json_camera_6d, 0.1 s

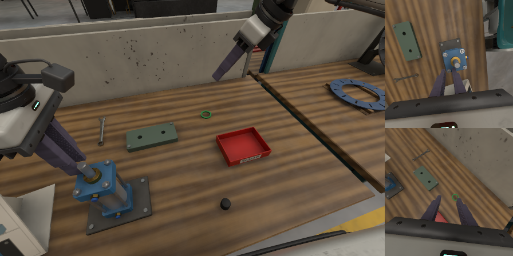R 89 -171 476, -42 38 83, 55 -62 56, 50. L -245 74 333, 0 67 74, 22 72 -66, 21. Base. Camera 499, 0 -67 -74
{"right": {"position": [0.089, -0.171, 0.476], "rotation": [-0.726, -0.686, -0.052, 0.546, -0.621, 0.562], "gripper": 0.050}, "left": {"position": [-0.245, 0.074, 0.333], "rotation": [0.976, -0.162, 0.144, 0.217, 0.720, -0.659], "gripper": 0.021}, "base": [0.000, 0.000, 0.000]}

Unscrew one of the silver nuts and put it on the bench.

{"right": {"position": [0.089, -0.170, 0.476], "rotation": [-0.726, -0.686, -0.052, 0.546, -0.621, 0.562], "gripper": 0.050}, "left": {"position": [-0.245, 0.074, 0.334], "rotation": [0.970, 0.180, -0.165, -0.245, 0.719, -0.651], "gripper": 0.021}, "base": [0.000, 0.000, 0.000]}
